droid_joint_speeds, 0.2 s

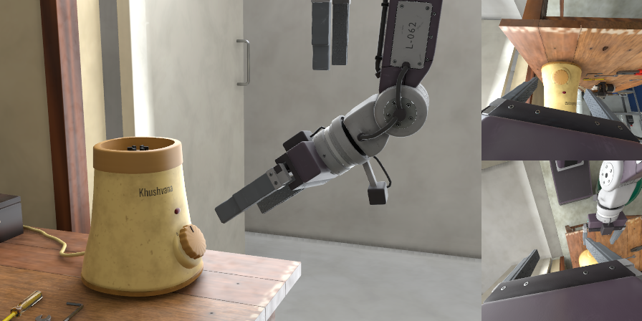R joints 4 18 98 0 64 -4, 421 -213 332, 0 0 -100, 0 100 0, 110. L joints -46 59 113 50 -49 -19, 502 -56 131, 81 -1 -59, 13 98 16, 110. Torso joints 705. Camera 191 762 391, 36 -91 -21, -93 -36 -1

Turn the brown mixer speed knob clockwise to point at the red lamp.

done
